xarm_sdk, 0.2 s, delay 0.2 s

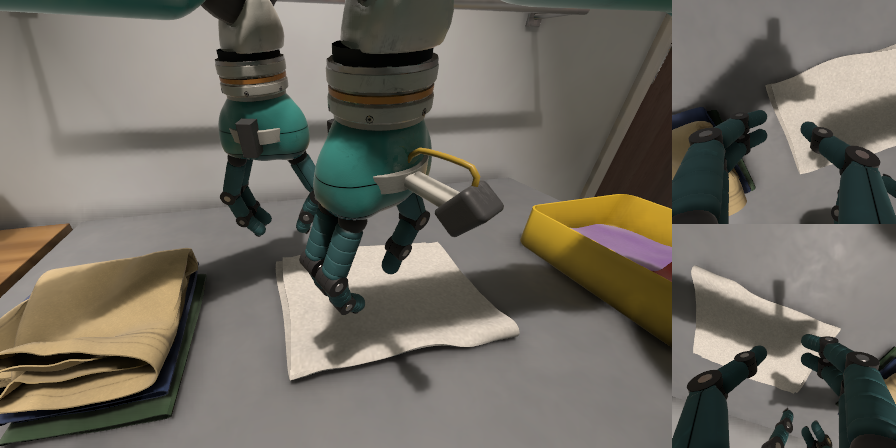R 385 -101 887, 15 -8 -99, -38 92 -13, 37, tips 0 -27 146, 12 27 147, -12 26 147. L 508 -30 887, 11 -7 -99, -38 -92 2, 36, tips 0 27 146, 12 -26 147, -12 -26 146. Base. Head -14 30. Camera 196 -22 1058, 84 -21 -50, -24 -97 0
right.set_servo_cartesian([384.6, -101.3, 887.1, -172.5, 5.9, -156.7])
right.set_gripper_position(249)
right.move_thumb(0.0, -27.5, 145.7)
right.move_index(11.5, 26.7, 146.9)
right.move_middle(-11.5, 26.3, 147.0)
left.set_servo_cartesian([508.0, -29.5, 887.1, 178.9, -7.6, -22.3])
left.set_gripper_position(244)
left.move_thumb(0.0, 27.1, 145.8)
left.move_index(11.5, -26.3, 146.8)
left.move_middle(-11.5, -26.1, 146.5)
base.move(0.0, 0.0, 0.0)
head.move(-13.9, 30.1)

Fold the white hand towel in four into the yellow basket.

right.set_servo_cartesian([391.0, -60.8, 876.2, -174.2, 2.9, -170.1])
right.set_gripper_position(246)
right.move_thumb(0.0, -27.9, 145.2)
right.move_index(11.5, 26.4, 147.0)
right.move_middle(-11.5, 26.2, 147.1)
left.set_servo_cartesian([526.6, -29.5, 876.0, 176.2, -3.7, -10.1])
left.set_gripper_position(246)
left.move_thumb(0.0, 27.0, 145.9)
left.move_index(11.5, -26.7, 147.5)
left.move_middle(-11.5, -26.2, 146.4)
base.move(-0.1, -0.1, 0.0)
